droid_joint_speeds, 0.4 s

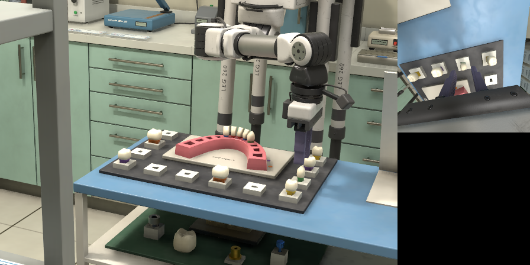R joints 1 98 -86 65 -84 97 -30, 780 334 77, -1 0 -100, 100 9 -1, 35. Torso joints 580. Camera 2031 738 554, -84 -44 -32, -47 88 3

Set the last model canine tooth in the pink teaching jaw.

[0.01, -0.01, 0.00, 0.02, 0.00, -0.01, 0.01, 0.69, 0.000]
